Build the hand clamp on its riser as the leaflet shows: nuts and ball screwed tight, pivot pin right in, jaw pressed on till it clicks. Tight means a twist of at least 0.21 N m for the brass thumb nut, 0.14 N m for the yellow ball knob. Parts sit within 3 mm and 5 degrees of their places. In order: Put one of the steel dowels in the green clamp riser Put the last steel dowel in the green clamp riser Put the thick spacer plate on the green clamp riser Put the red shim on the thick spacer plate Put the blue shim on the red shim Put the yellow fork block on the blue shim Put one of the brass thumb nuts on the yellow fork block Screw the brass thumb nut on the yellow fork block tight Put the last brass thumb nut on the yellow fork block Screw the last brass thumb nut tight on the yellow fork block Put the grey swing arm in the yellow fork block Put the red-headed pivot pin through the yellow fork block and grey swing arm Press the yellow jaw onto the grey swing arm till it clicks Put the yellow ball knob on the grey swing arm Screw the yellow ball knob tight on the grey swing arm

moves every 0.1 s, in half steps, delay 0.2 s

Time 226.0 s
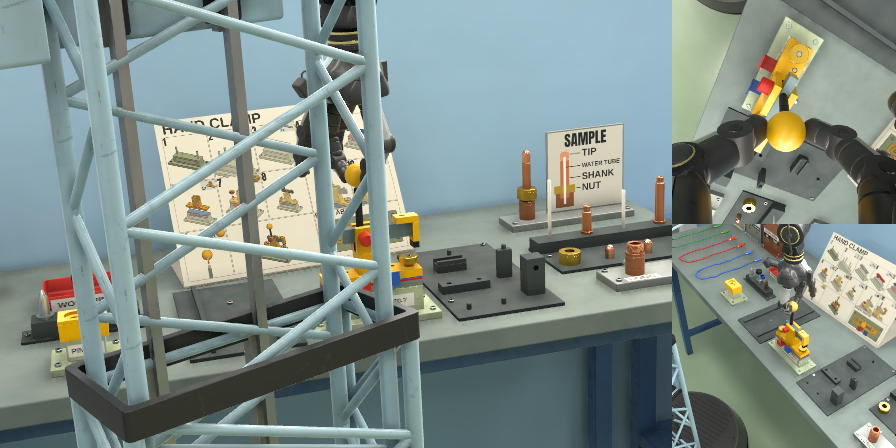C516 R500590627499600502466497594028t500475675i530594676m500526677r470594676e496406614

R498504501500618500500
R501504502500618500500
R501504502500618500500
R501504502500620500500
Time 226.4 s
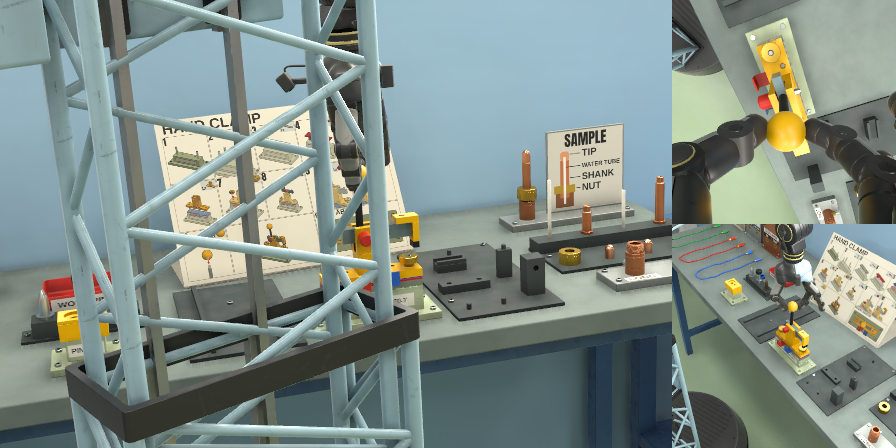C516 R500590627501600502546498589028t500475675i530594676m500526677r470594676e493406616

R499504503500618500500
R499504503500612500500e466506521
R501504502500604500500e444508531
R501504502502598499500e427512537
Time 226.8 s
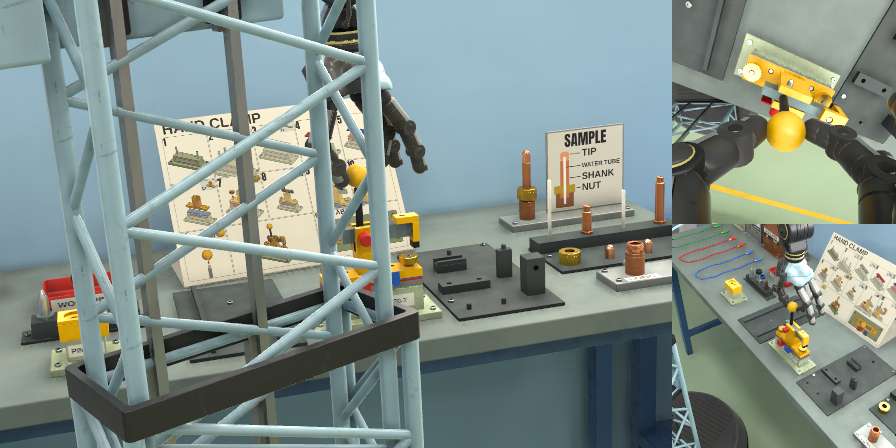C516 R500590627502600501592498539028t500475675i530594676m500526677r470594676e488407618

R500504504502592499500
R502502504500586500500
R504502503500586500500
R504504503500586500500
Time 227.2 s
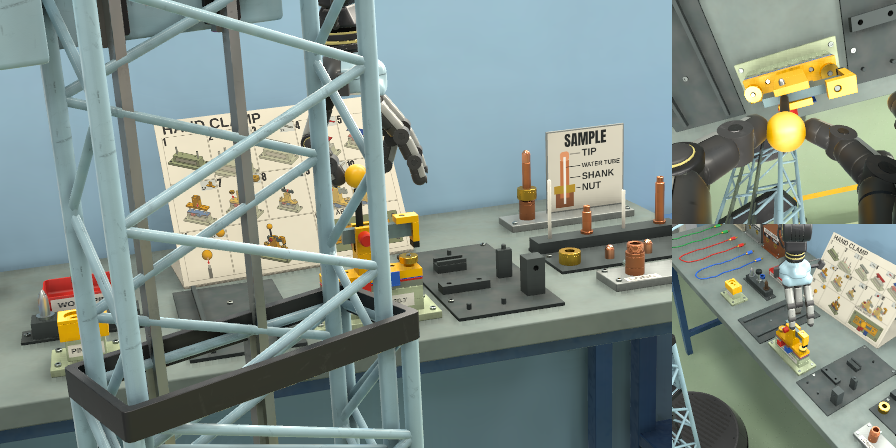C516 R500590627502600500597498474028t500475675i530594676m500526677r470594676e475409624

R501504502500586500500
R503504501500586500500
R503504501500586500500e466514516
R503502501500588500500
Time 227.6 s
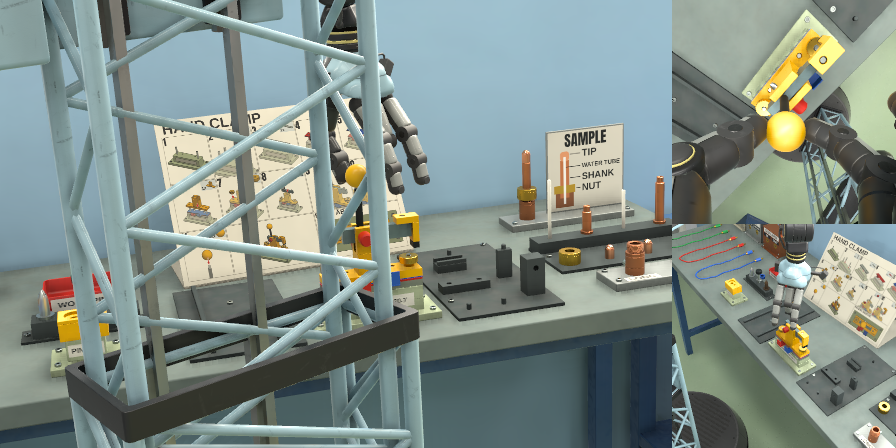C516 R501590627502600499565498424028t500475675i530594676m500526677r470594676e468411628

R501502502500590500500
R503502501500590500500t500511497m500480493
R503502501500576500500t500505499m500491498
R503502501500554500500t500500499m500500501
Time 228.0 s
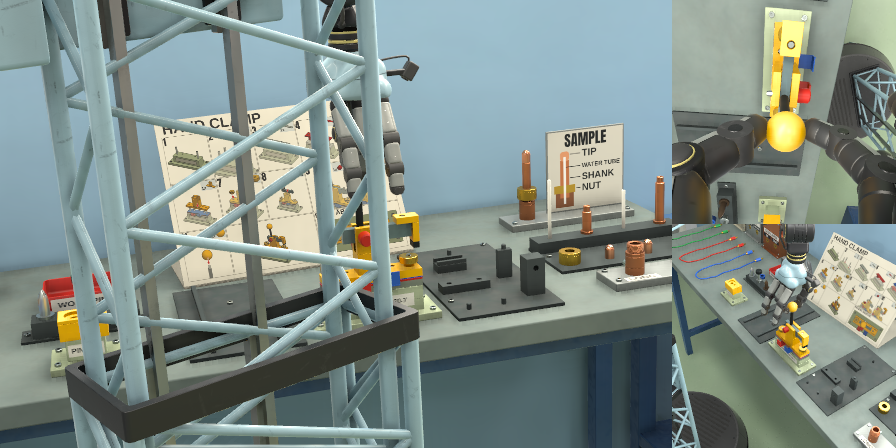C516 R501590627500600498502498400028t500475675i530594676m500526677r470594676e463413630

R500504500500530500500t500499500m500501500
hold
R500502500t500499500m500500499
R500500500500500500500t500498500m500501500
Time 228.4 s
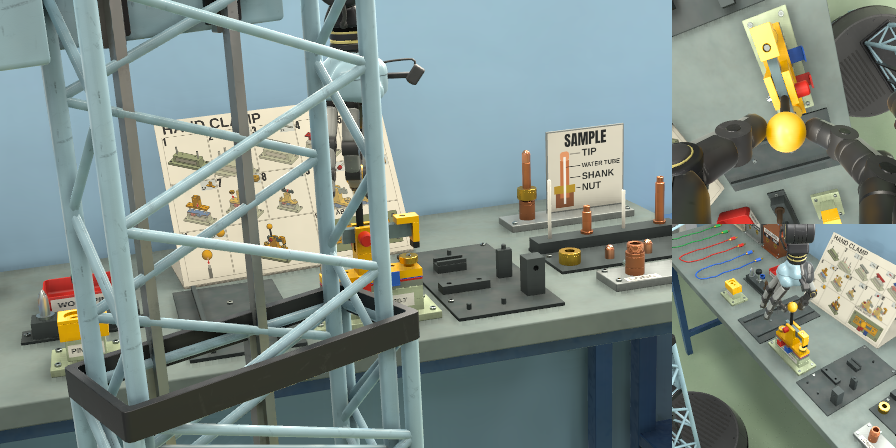C516 R501590627500600498483498401032t500473675i530594676m500528678r470594676e462413630

Rt500496500m500504500
Rt500496500
R498500501500498500500t500496500i500507497m500502500r500507497
R498498501500474500500t500497500i500518490r500516491
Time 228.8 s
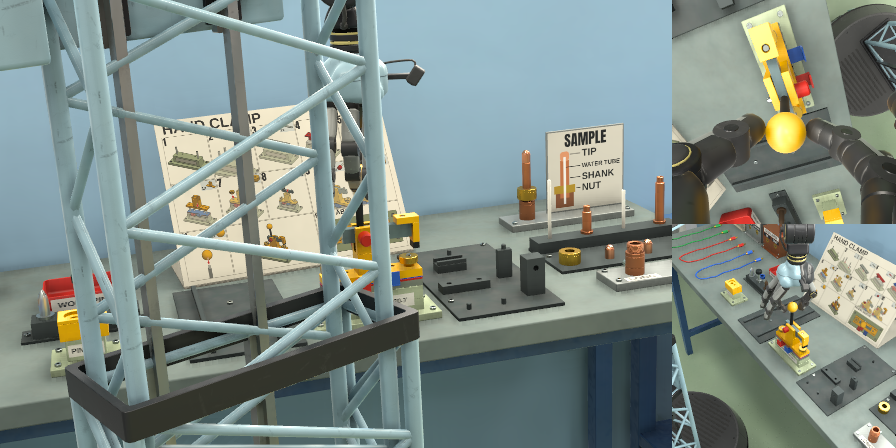C516 R501590627500600498483498401037t500470675i530594676m500531678r470594676e462413630

R497498499502444499500i500520489r500517491
R499498498503426501500t500498500i500518488r500516490
R501500497503420501500i500513490r500514490e513494495
R499500498500420500500i500509492r500512491
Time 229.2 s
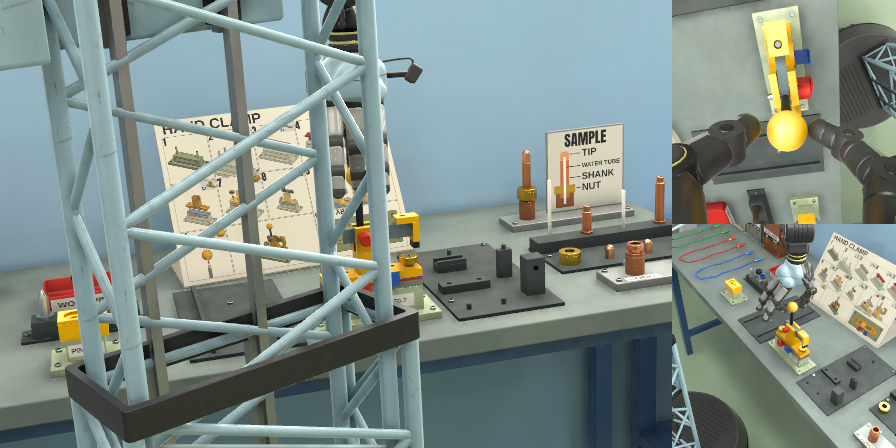C516 R501590627501600499515498401041t500467675i530615665m500531678r470612667e464412629

R497500499502420499500i500506495
R497498499502420499500r500504496
R501498497502420499500
R499498498500418500500r500501499
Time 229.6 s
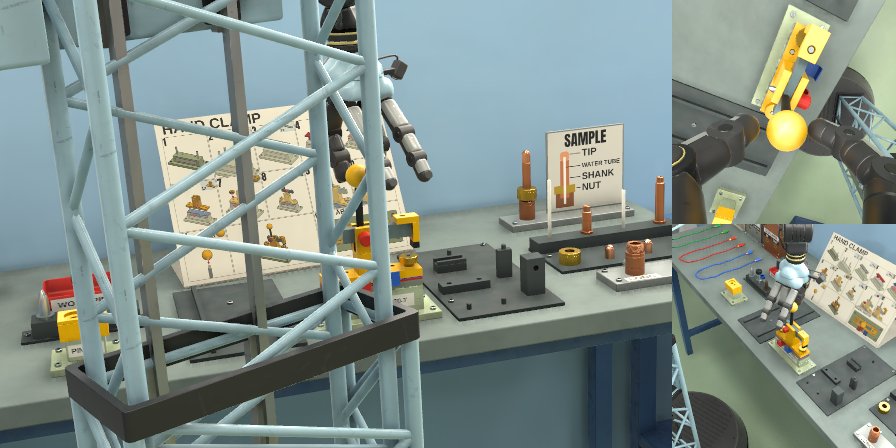C516 R501590627501600500566499425042t500466675i530624657m500531678r470624658e466411628

R498500501500416500500
R500500500500414500500
R502500499500414500500
R500500500500412500500
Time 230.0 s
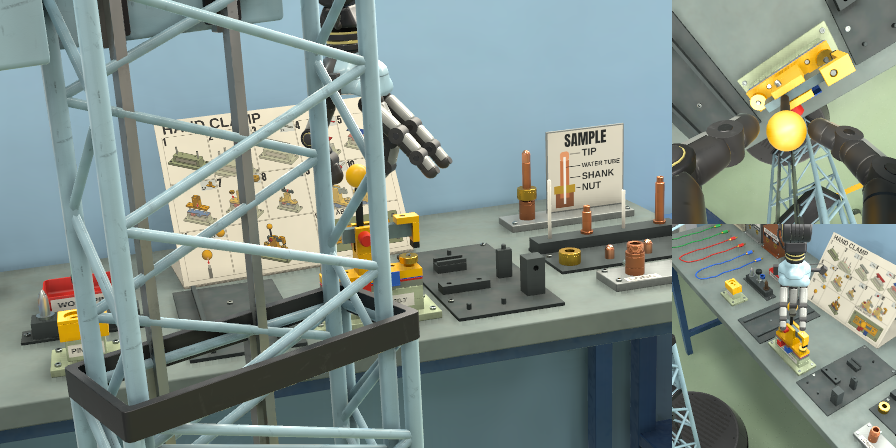C516 R501590627501600501597499474042t500466675i530624657m500531678r470625657e467411628

R498500501500412500500
R497500499500414500500
R499498498500414500500
R501500497500414500500
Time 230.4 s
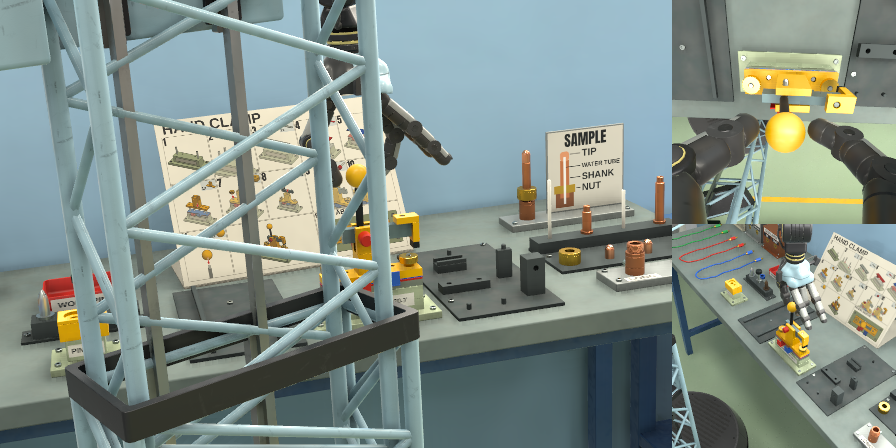C516 R500590627501600501594499535042t500466675i530624657m500531678r470625657e469410627

R502500499500414500500
R500500500500414500500e503500501
R500500500500414500500
R497500499500414500500
